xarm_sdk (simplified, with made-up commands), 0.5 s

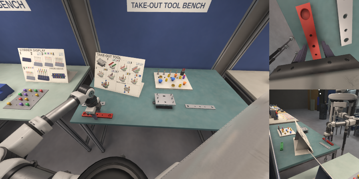R 700 -2 17, 0 0 -100, 83 -55 0, 50. Base. Camera 242 -40 629, 62 -35 -70, -49 -87 0
arm.set_servo_cartesian([700.1, -1.5, 17.5, -179.9, 0.1, 56.5])
arm.set_gripper_position(390)
base.move(0.0, 0.0, 0.0)

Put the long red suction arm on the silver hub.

arm.set_servo_cartesian([700.0, -1.5, 14.3, -180.1, 0.0, 56.5])
arm.set_gripper_position(81)
